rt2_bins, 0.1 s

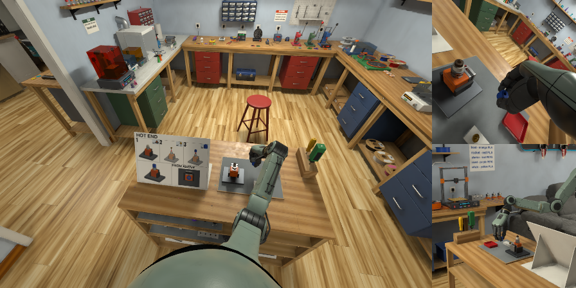R 672 -342 96, -1 1 -100, 100 0 -1, 15, tips 20 40 148, 31 74 150, 8 74 149, -14 51 67. Base. Camera 110 -14 865, 69 -12 -71, -17 -98 0

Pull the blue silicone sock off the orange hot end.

0 128 127 115 128 128 128 254 128 128 128 128 128 128 128 128 128 128 128 128 128 128 128
